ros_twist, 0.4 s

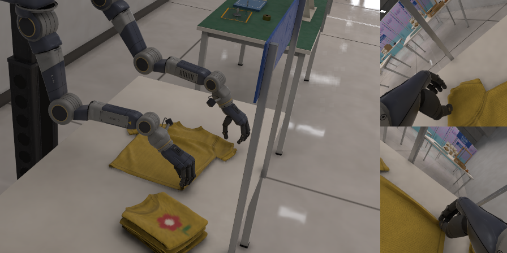R 637 -164 30, 18 0 -98, 98 0 18, 0, tips 15 45 122, 21 56 125, 4 53 124, -13 50 121, -28 52 109. L 697 162 50, -1 0 -100, -100 -1 1, 39, tips 15 -20 125, 21 -74 125, 4 -75 125, -12 -75 122, -28 -77 109. Base. Camera 1102 -1484 1051, -29 82 -50, 91 39 11

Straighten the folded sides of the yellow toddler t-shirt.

right_twist: {linear: {x: 0.000, y: 0.000, z: 0.000}, angular: {x: 0.00, y: 0.00, z: 0.00}}
right_gripper: {position: 0.000}
right_thumb: {thumb_x: 0.000, thumb_y: 0.000, thumb_z: 0.000}
right_index: {index_x: 0.000, index_y: 0.000, index_z: 0.000}
right_middle: {middle_x: 0.000, middle_y: 0.000, middle_z: 0.000}
right_ring: {ring_x: 0.000, ring_y: 0.000, ring_z: 0.000}
right_little: {little_x: 0.000, little_y: 0.000, little_z: 0.000}
left_twist: {linear: {x: 0.011, y: -0.011, z: -0.063}, angular: {x: 0.00, y: 0.00, z: 0.00}}
left_gripper: {position: 0.040}
left_thumb: {thumb_x: 0.000, thumb_y: 0.000, thumb_z: 0.000}
left_index: {index_x: 0.000, index_y: 0.000, index_z: 0.000}
left_middle: {middle_x: 0.000, middle_y: 0.000, middle_z: 0.000}
left_ring: {ring_x: 0.000, ring_y: 0.000, ring_z: 0.000}
left_little: {little_x: 0.000, little_y: 0.000, little_z: 0.000}
cmd_vel: {linear: {x: 0.000, y: 0.000}, angular: {z: 0.000}}
